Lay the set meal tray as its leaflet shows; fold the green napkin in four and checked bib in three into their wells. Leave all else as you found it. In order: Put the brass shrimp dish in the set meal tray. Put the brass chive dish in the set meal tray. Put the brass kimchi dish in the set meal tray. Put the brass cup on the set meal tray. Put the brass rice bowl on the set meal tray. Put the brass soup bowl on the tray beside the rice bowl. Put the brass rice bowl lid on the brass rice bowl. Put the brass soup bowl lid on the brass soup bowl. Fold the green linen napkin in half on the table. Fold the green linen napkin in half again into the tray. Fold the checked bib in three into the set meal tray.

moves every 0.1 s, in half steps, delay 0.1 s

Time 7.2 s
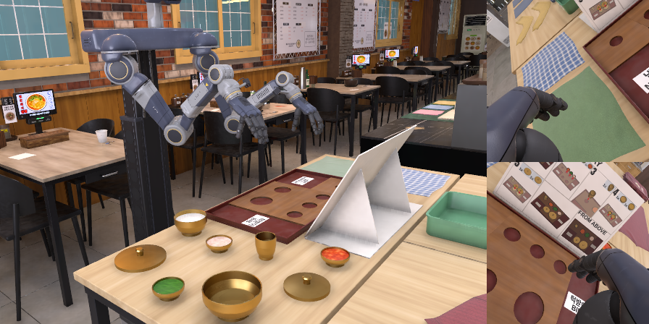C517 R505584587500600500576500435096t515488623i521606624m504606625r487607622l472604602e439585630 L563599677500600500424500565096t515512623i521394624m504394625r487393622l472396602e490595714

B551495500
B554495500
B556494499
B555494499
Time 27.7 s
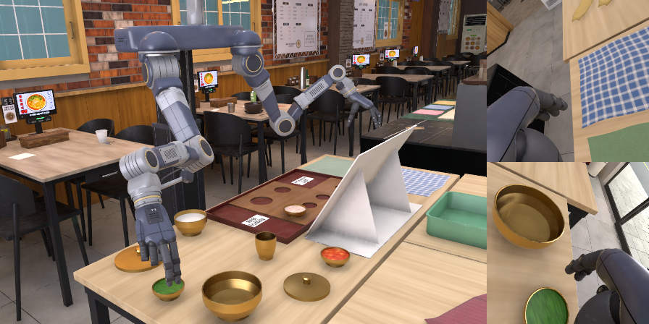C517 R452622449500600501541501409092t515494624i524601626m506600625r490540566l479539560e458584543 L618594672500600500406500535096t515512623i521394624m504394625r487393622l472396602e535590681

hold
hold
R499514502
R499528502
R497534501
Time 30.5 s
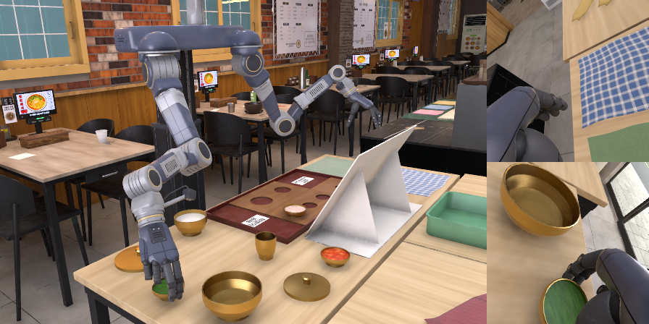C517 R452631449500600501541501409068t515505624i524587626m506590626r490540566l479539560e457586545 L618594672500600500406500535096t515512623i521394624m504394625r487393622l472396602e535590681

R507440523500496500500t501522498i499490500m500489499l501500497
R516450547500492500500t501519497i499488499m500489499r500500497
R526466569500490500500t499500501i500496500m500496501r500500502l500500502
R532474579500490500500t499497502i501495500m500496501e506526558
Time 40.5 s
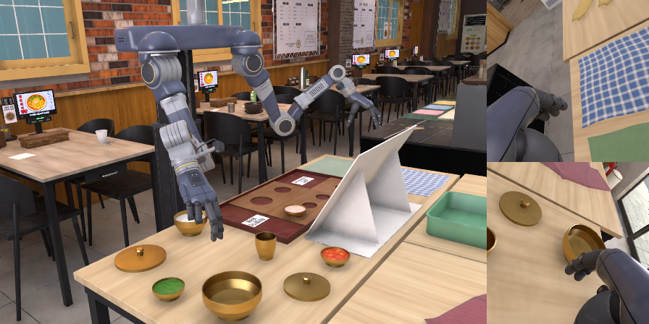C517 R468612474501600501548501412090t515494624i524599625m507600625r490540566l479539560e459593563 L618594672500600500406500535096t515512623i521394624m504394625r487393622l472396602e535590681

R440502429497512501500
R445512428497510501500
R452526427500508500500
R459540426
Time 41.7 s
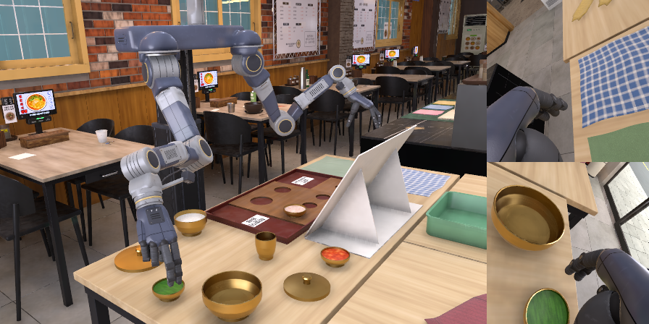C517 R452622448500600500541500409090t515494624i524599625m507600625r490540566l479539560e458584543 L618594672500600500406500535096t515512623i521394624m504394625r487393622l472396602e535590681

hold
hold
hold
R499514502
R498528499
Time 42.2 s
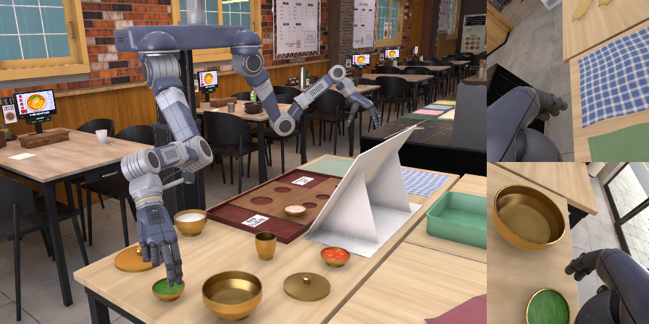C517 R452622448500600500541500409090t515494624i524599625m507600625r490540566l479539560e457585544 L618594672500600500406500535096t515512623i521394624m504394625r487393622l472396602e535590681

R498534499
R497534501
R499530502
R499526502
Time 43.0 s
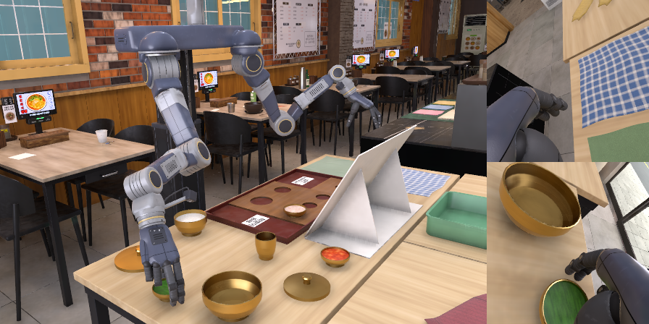C517 R453634449500600501541501409090t515494624i524599625m507600625r490540566l479539560e456586545 L618594672500600500406500535096t515512623i521394624m504394625r487393622l472396602e535590681

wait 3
R497498501
hold
hold
Rt500505500i500495500m500495500
Ri500494500m500494500
Rt500505500i500494500
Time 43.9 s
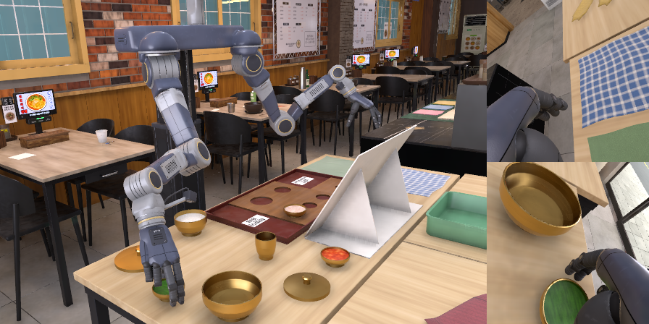C517 R452634449500600500541500409085t515497624i524596625m507597625r490540566l479539560e456586545 L618594672500600500406500535096t515512623i521394624m504394625r487393622l472396602e535590681

Rt500505500i500494500m500494500
Rt500505500i500494500m500495500
Rt500505500i500494500m500495500
Rt500505500i500494500m500495500
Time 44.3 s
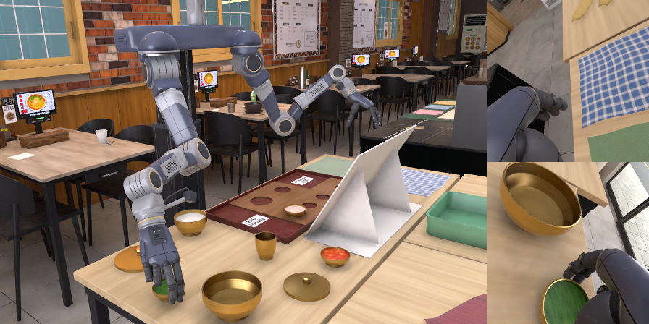C517 R452634449500600500541500409072t515503624i524589625m507590625r490540566l479539560e456586545 L618594672500600500406500535096t515512623i521394624m504394625r487393622l472396602e535590681

Rt500505500i500494500m500495500
Rt500505500i500494500m500495500
Rt500501500i500499500m500500501
Rt500509500i499496500m500497500r500500499l500500499
Rt501518499i499492500m500493499r500500497l501500497
Rt501524498i499489499m499489498
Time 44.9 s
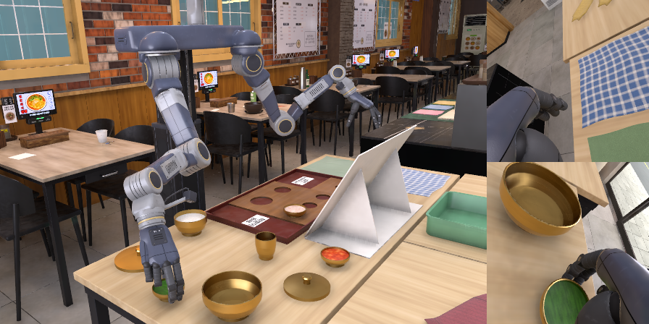C517 R452634449500600500541500409063t515507624i524584625m507586625r490540565l479539559e456586545 L618594672500600500406500535096t515512623i521394624m504394625r487393622l472396602e535590681

Rt501522498i499488499r500500497l501501497
Rt501523498i499486499m500488498r500500497l501501497
hold
Rr500500497l500500498
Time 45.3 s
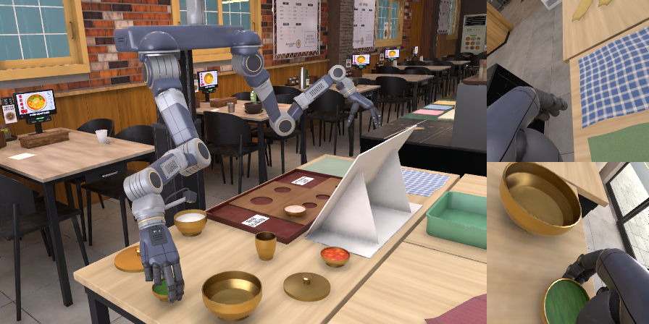C517 R452634449500600500541500409061t515508624i524583625m507585625r490540561l479540555e456586545 L618594672500600500406500535096t515512623i521394624m504394625r487393622l472396602e535590681

Rr500500497l500500498
hold
Ri499488499r500501497l500501498
hold
hold
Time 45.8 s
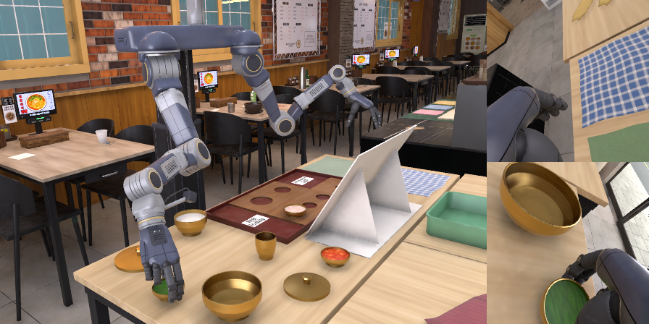C517 R452634449500600500541500409061t515508624i524583625m507585625r490541558l479540552e456586545 L618594672500600500406500535096t515512623i521394624m504394625r487393622l472396602e535590681

R497480501
R497462503r499501499l500501499e511492494
R502446510500498500500
R509440524500496500500
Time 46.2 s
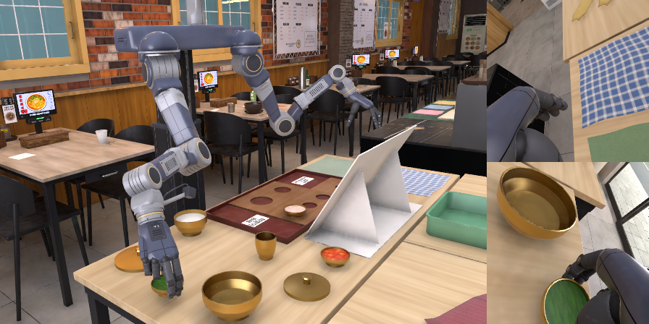C517 R452629449500600500541500409061t515508624i524583625m507585625r490541557l478541551e457586545 L618594672500600500406500535096t515512623i521394624m504394625r487393622l472396602e535590681

R518448548500494500500r500502499
R527462572500492500500
R531472580501490498500
R534480579501488498500
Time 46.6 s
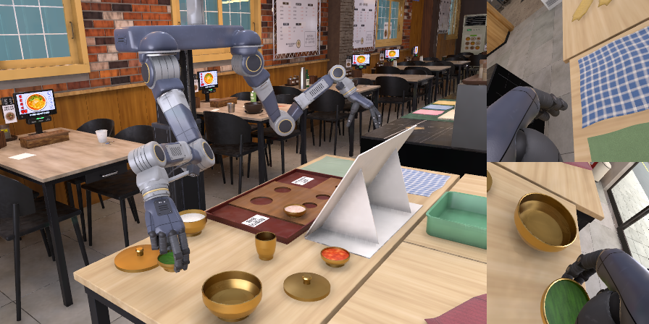C517 R457618460500600499546500411061t515508624i524583625m507585625r490543556l478542551e458591555 L618594672500600500406500535096t515512623i521394624m504394625r487393622l472396602e535590681

R543488575502488501500
R553496573502488501500
R559500569503488499500e488520556
R561500568501490498500t503523497e485516552
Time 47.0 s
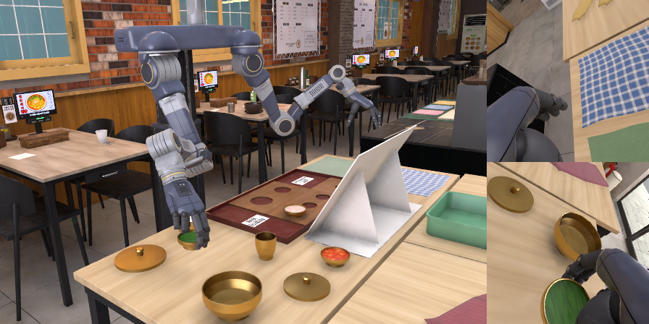C517 R467616477499600500553500415061t515508624i524583625m507585625r490543556l478542551e455596568 L618594672500600500406500535096t515512623i521394624m504394625r487393622l472396602e535590681

R561498570501490498500
R557498568502490501500
R555500567502488501500
R556500570501488498500
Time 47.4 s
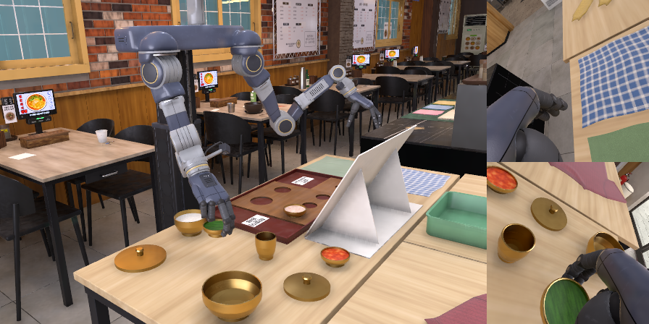C517 R481616491499600500560500420061t516508624i524583625m507585625r490543556l478542551e448599579 L618594672500600500406500535096t515512623i521394624m504394625r487393622l472396602e535590681

R555500567501490498500
R553500566501490498500
R555498567500490500500
R554496569500488500500t500523498i498487499
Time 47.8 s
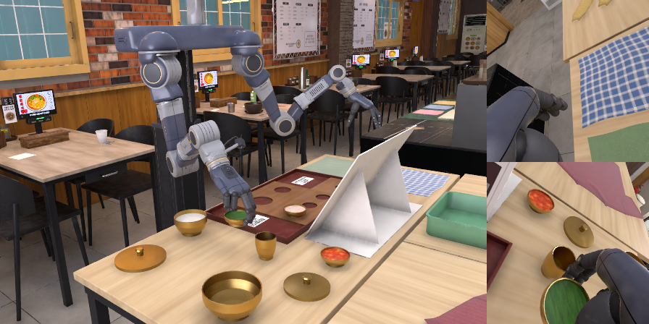C517 R493616506500600500566500425061t516508624i524583625m507585625r490543556l478542551e440601584 L618594672500600500406500535096t515512623i521394624m504394625r487393622l472396602e535590681

R555498567501488498500
R556500565503490499500
R555498567502490501500
R556496570500490500500
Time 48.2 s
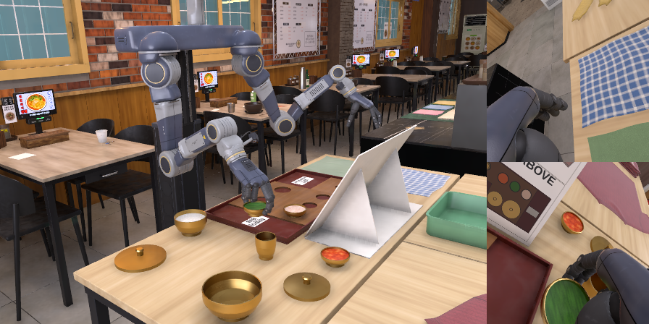C517 R506616521500600500572500430061t515508624i524583625m507585625r490543556l478542551e437601585 L618594672500600500406500535096t515512623i521394624m504394625r487393622l472396602e535590681

R557498568501490498500
R556500565501488498500
R555498567500488500500
R555496567500490500500
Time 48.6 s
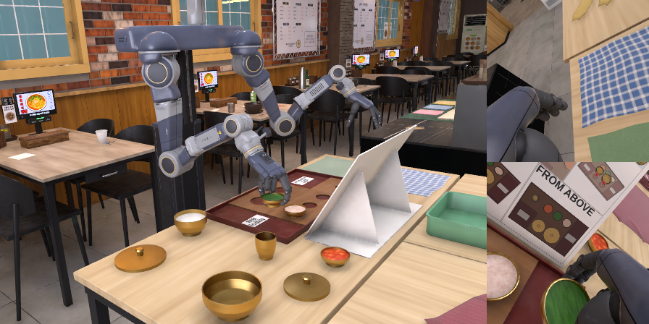C517 R519616536500600500577500437061t515508624i524583625m507585625r490543556l478542551e439601585 L618594673500600500406500535096t515512623i521394624m504394625r487393622l472396602e535590681

R555496567500490500500
R556498565501490498500
R559502564501490498500e534494513
R559506562500490500500
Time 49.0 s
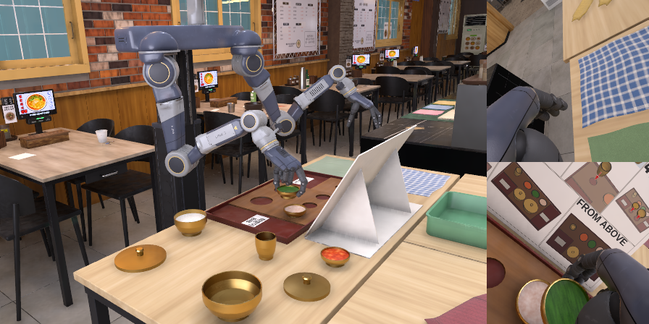C517 R532616551500600500582500443061t515508624i524583625m507585625r490543556l478542551e445600586 L618594673500600500406500535096t515512623i521394624m504394625r487393622l472396602e535590681

R560514561500490500500
R559522554501492498500
R543534540
R524542524500498500500
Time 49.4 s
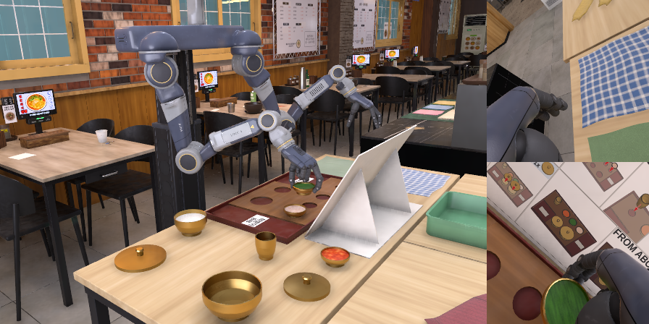C517 R545620563500600500586500448061t515508624i524583625m507585625r490543556l478542551e451598589 L618594673500600500406500535096t515512623i521394624m504394625r487393622l472396602e535590681

R508540510
R500532504
R496518500
hold
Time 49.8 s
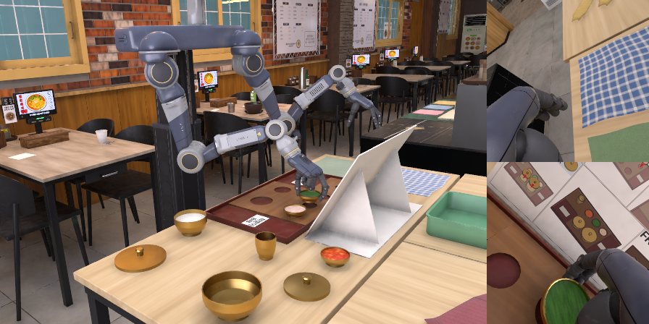C517 R547629566499600500586501449061t515508624i524583625m507585625r490543556l478542551e450599588 L618594672500600500406500535096t515512623i521394624m504394625r487393622l472396602e535590680

hold
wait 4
R496498498
hold
hold
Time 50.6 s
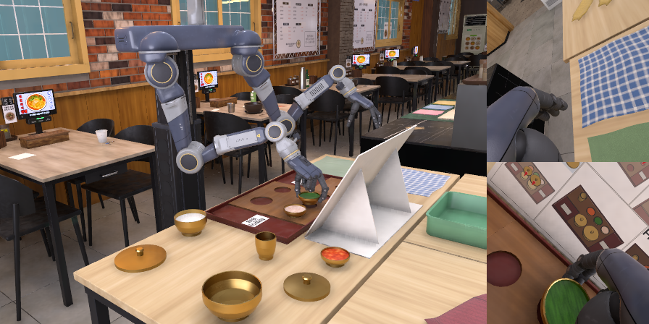C517 R547629565500600500586500449061t515508624i524583625m507585625r490543556l478542551e450599588 L618594673500600500406500535096t515512623i521394624m504394625r487393622l472396602e535590681

hold
R497502501
R497506501
R497508501
R500508500
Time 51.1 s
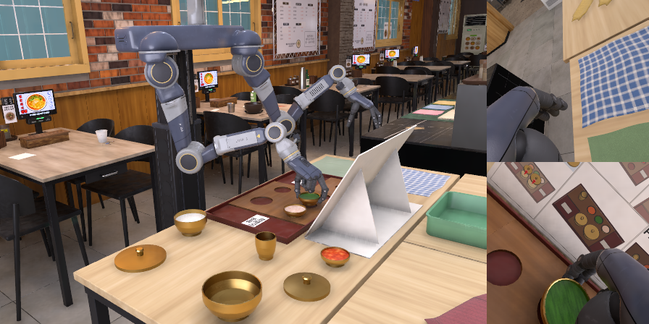C517 R547630565500600500586500448061t515508624i524583625m507585625r490543556l478542551e450599588 L618594673500600500406500535096t515512623i521394624m504394625r487393622l472396602e535590681

R500508500
R497508501
R497508501
R497508501
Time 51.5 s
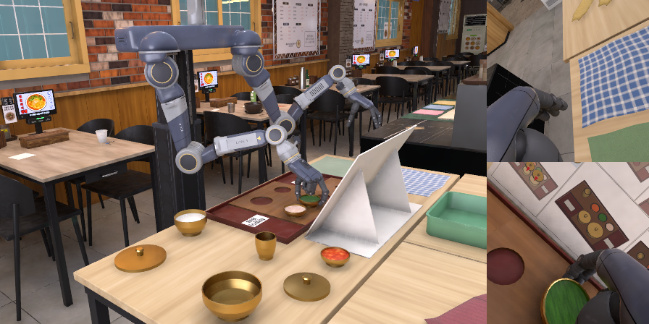C517 R548632566500600500586500449061t515508624i524583625m507585625r490543556l478542551e449599588 L618594673500600500406500535096t515512623i521394624m504394625r487393622l472396602e535590681

R496508498
hold
R498498499
hold
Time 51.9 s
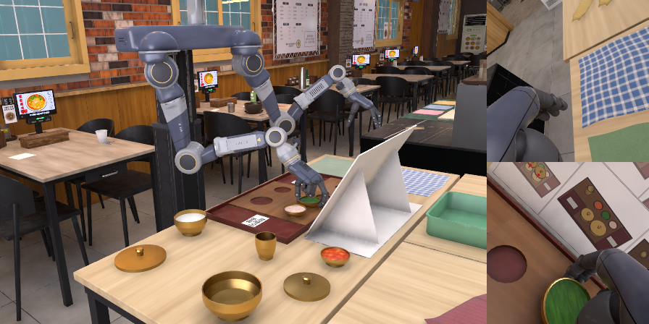C517 R547633566500600500586501449060t515508624i524582625m507584625r490543556l478542551e449599588 L618594673500600500406500535096t515512623i521394624m504394625r487393622l472396602e535590680

hold
hold
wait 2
R496498498t501516499i500492499m500493499
Rt500505500i500498500m500498500
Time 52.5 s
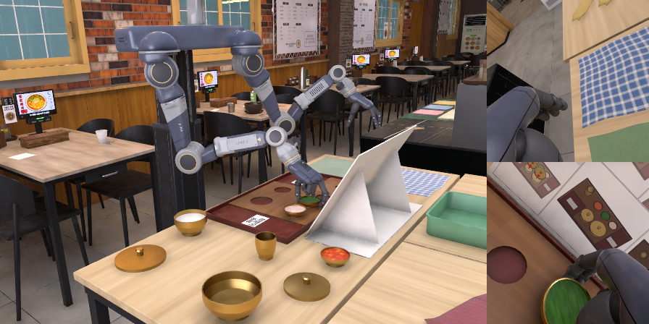C517 R548633566500600500586501449060t515508624i524582625m507584625r490543556l478542551e449599588 L618594673500600500406500535096t515512623i521394624m504394625r487393622l472396602e535590680

Rt500499500i500501500m500501500
Rt500498500i499502500m500502500
Rt500497500i500503500m500503500
Rt500496500i500505500m500504500
